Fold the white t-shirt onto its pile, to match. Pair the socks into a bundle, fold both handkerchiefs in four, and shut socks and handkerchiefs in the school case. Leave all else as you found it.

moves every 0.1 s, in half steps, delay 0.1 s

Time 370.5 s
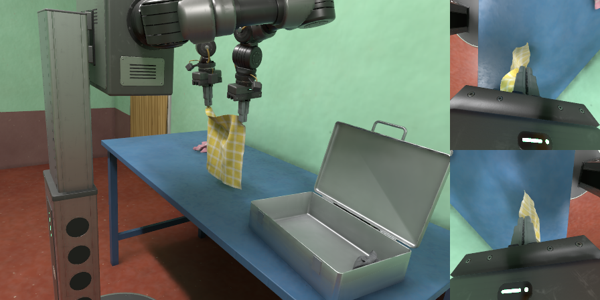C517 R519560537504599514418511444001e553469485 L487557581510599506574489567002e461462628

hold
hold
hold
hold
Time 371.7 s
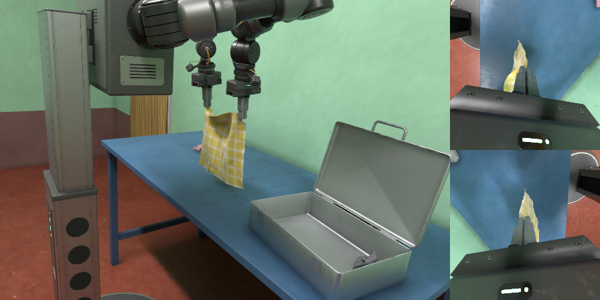C517 R519558535505599511418510443001e552465486 L487558581509599506576490565002e462462628

hold
hold
hold
hold
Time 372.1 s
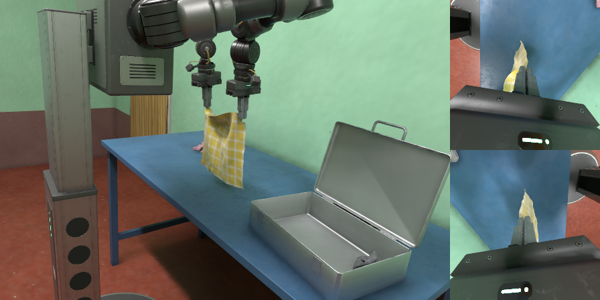C517 R519558535505599511418510443001e552465486 L486558581509599506576490565002e462462628

hold
hold
hold
hold
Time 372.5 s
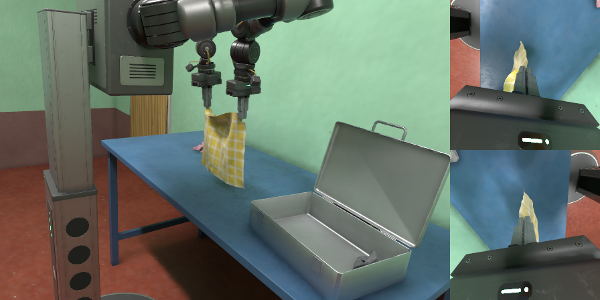C517 R519558535505599511418510443001e552465486 L486558581509599506576490565002e462462628

hold
hold
hold
hold
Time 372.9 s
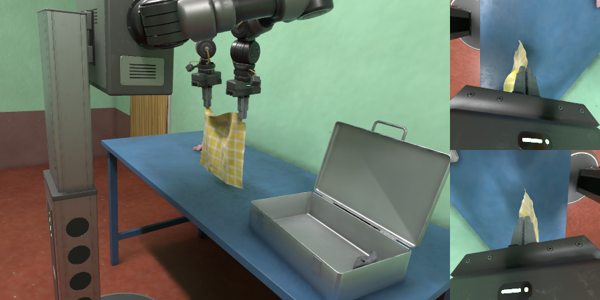C517 R519558535505599511418510443001e552465486 L486558581509599506576490565002e462462628

hold
hold
hold
R494506489496500499500 L492514494499502503500
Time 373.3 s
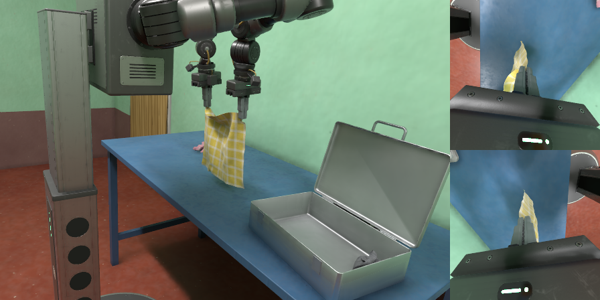C517 R519558535505599511418510443001e552465486 L486558581509599506576490565002e462462628

R487512481491500499500 L482526489499504503500
R487514479491500497500 L479532488499506503500
R489514480491500497500e487490525 L484530490499504503500
R492516484493500498500e488488521 L487530494499504503500
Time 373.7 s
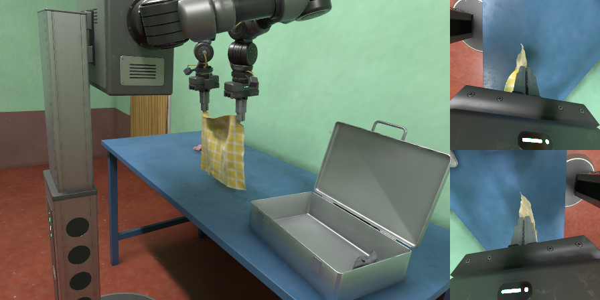C517 R517560531507600505419509443001e551465490 L483563579507600505578492562002e464467627

R494516487493500498500e490492520 L490528495499504503500
R495516491493500498500e494500519 L494528496
R499518496e495508516 L497526499500504500500
R502520499497500499500e498516513 L500526500
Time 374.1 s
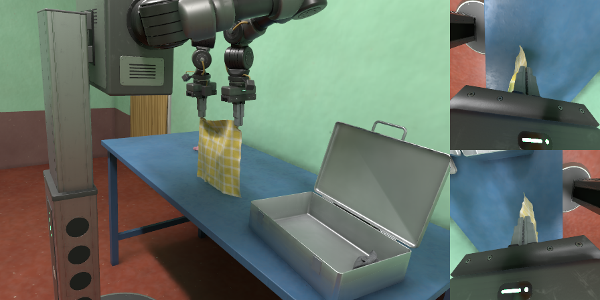C517 R515563529508600500418507442001e549464494 L482569578506600504579493561002e465472627

R505520503497500497500e500514513 L503524503500504500500
R508520506 L506524506
R511522509497500499500 L511522509500502500500
R516524511497500499500 L514522510500502500500
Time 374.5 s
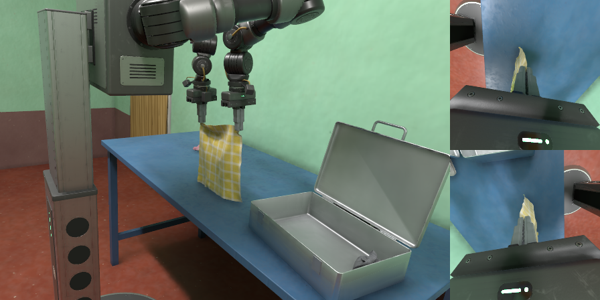C517 R517568530510600498419507442001e549467496 L482574578506600504581493559002e466476628

R519524513 L516522510
R519524513499500498500 L518522511500502500500
R519524513 L518522511
R520524515 L517524513
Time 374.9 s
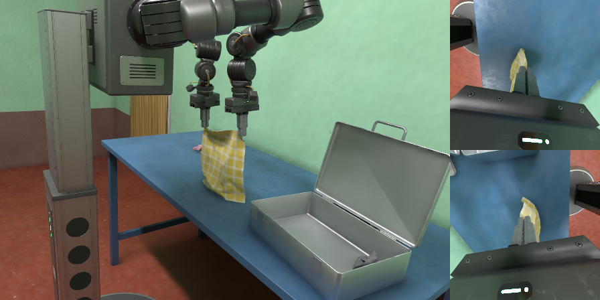C517 R520573532510599497418507442001e549472498 L486579581505600504582494558002e466481629

R522524516 L518524515501500497500
R523526518 L522524516
R525526517 L525526517
R530526520501500497500 L527526518
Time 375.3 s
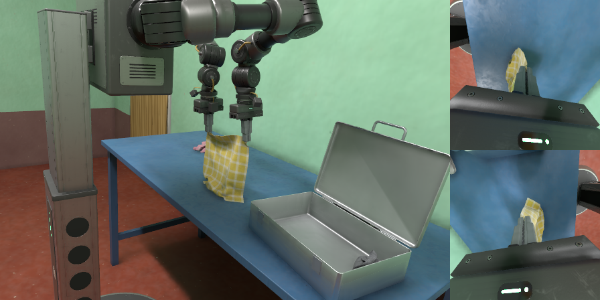C517 R525578536510599497418507442001e550477498 L490584584506600504582493557002e465485629

R530526520e503530501 L528526520501500497500
R530526522501500497500 L530526522
R532526521 L530526522
R533526523503498497500 L530526520501500497500
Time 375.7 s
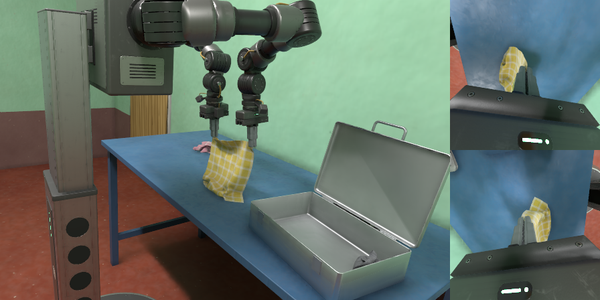C517 R531584540511599497418508443001e550483499 L496590588507600505582492557002e465489630

R530526522 L528526520
R530526520501500497500 L528524520501500497500e504510494
R528526520 L527524518501500497500
R528524520501500497500 L527522518
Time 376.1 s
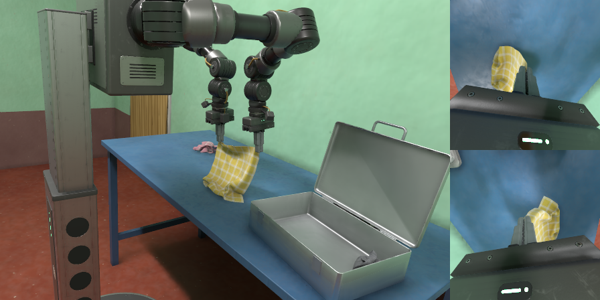C517 R538590544513599498419509442001e550487500 L502596592508600505581491557002e466493629

R528524520 L525524519501500497500
R527524518503500497500 L525522519
R525524519 L525524517501500497500
R525522519 L524522515
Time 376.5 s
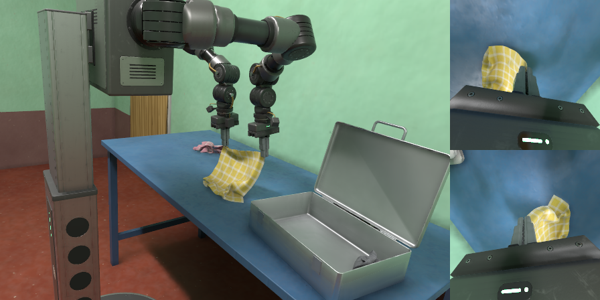C517 R544595549514599499419511442001e549492502 L508601596509599506581489557002e466497628

R527522518501500497500 L525522517503500497500
R527524518 L525522517
R525522519503500497500e492514513 L525522517501500497500
R525522519e491512511 L525520517
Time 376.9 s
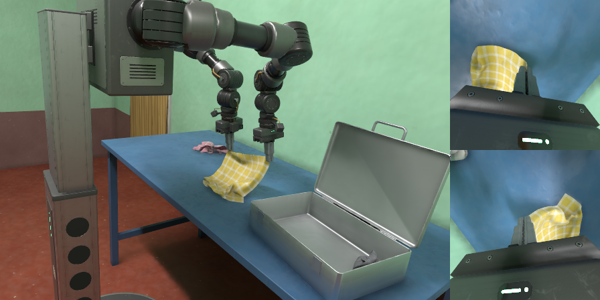C517 R550600553515599500419512443001e547496504 L513606600510599507581487557002e468500626

R525522519 L525520517501502497500
R525522517501498497500 L525522517503500497500
R527522517 L525522517
R525522517503500497500 L522520516501500497500
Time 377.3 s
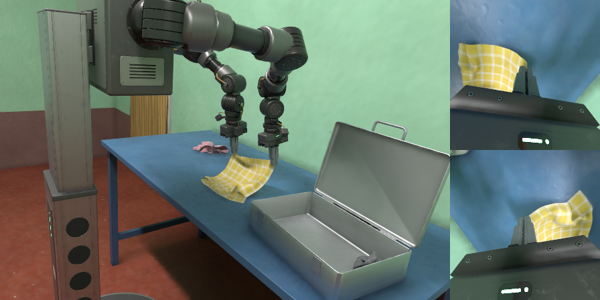C517 R555605557517599501419514443001e545499508 L519610604512599508581485557002e469504624

R525522519 L522520516
R525522519503500497500e489534510 L525520517503500497500
R522520516e489538506 L522518516
R515512508501500497500e494526502 L513512508501500497500
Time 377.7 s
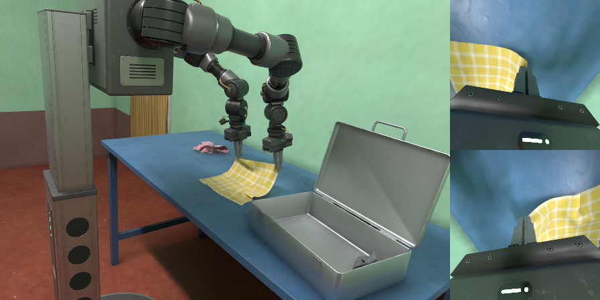C517 R561610561518598502420516443001e542505510 L524615607513599509581484557002e470508620

hold
hold
hold
hold
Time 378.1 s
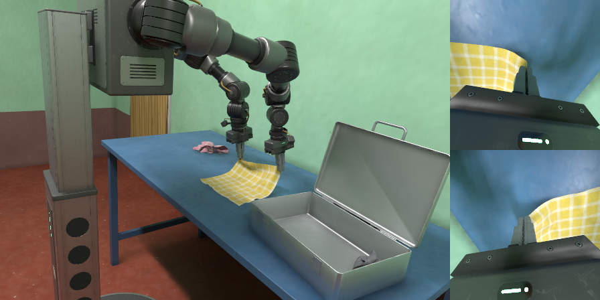C517 R563612562519598503420517443001e542508510 L525616608514598510581483556002e471509619

hold
R491496492 L492494494
R482492485501500497500 L484490489501500497500
R477490480 L480490485
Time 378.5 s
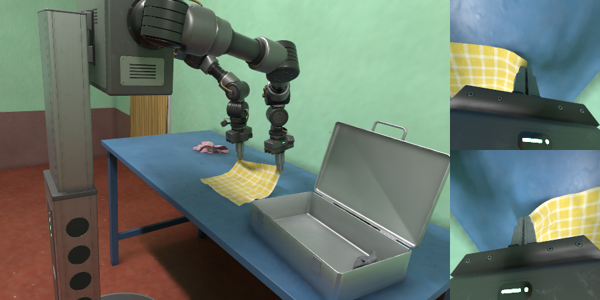C517 R561611561519598503420517443001e543507508 L524616608515598510581482556002e470508621

R477492480 L478492484
R477494482502500499500 L479494486502500499500
R479496482503500497500 L480496485501500497500
R479496482 L480496485501500497500
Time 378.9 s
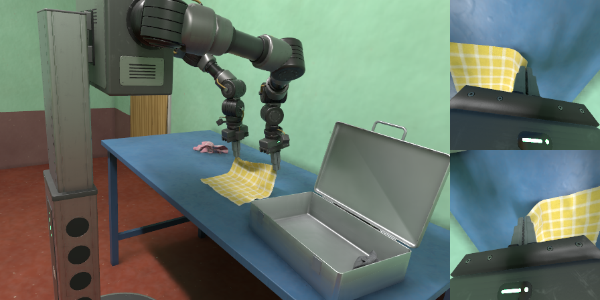C517 R557610557521598504420519443001e545506505 L520614605516598511580481556002e469507623

R477496480501498497500 L480496485501500497500
R477498480501500497500 L479498486503500497500
R477500480501500497500 L479500486
R479500480501500497500 L480500485501500497500
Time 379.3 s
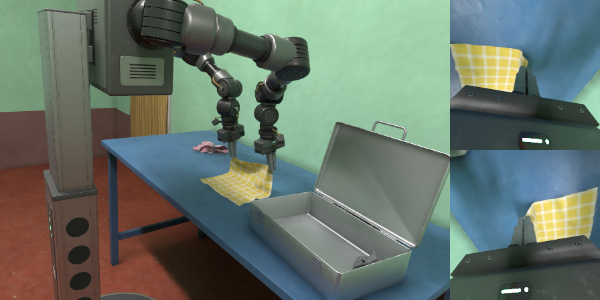C517 R552609553523597506421522443001e548506501 L516613602518598512580478556002e467507625

R479500480503500497500e505498490 L480500485503500497500
R477502480503500497500e504498492 L479502486503500497500
R477504480503500497500 L478504484503500497500
R477506480501500496500 L478506484503500497500
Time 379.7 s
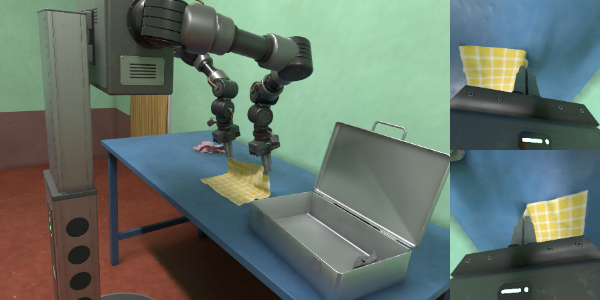C517 R548609549525597507421525444001e549505499 L512614599520597514579475556002e466508626

R476508478503500495500 L480506483503500497500
R476512478503498495500 L480510483503500495500
R478514478503498495500 L479512482503500495500
R476516478503500495500 L479512482503500495500
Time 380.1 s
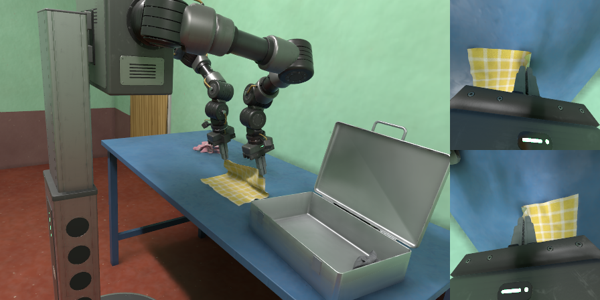C517 R542611545528596509422528444001e549507497 L508615595523596516579472555002e466510626

R476516478503500495500 L481514481503500495500
R479518480504500494500 L482514483504500494500
R479518480 L480514483
R479518480503500497500 L482514483503500497500
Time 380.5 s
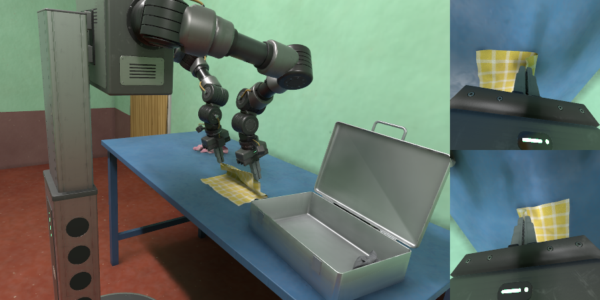C517 R538615540532594511423532444001e549511496 L503618592527595519577467554002e466514624

R480518483504500494500e494516502 L482514485504500494500e506514487
R480520483504500494500 L482516485504500494500
R480518485503500495500 L483514487503500495500
R480518485503498495500 L483514487503500497500
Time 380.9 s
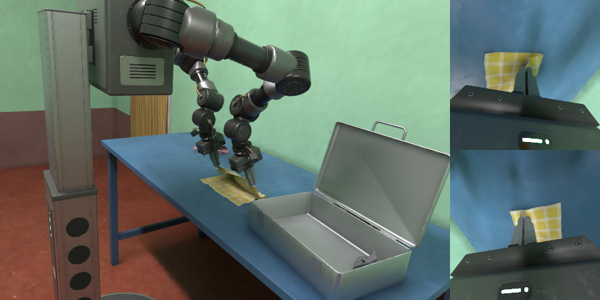C517 R533619536535593514425536445001e548516495 L500621588530593521576463553002e466517622

R480518485503498495500e494532487 L483516487503500497500e494530494
R482520485503500497500e494542477 L485518486503500495500e486536496
R484522484505500496500 L485516488503500495500e486534496
R484522484504500494500 L485516488503500495500e491528492
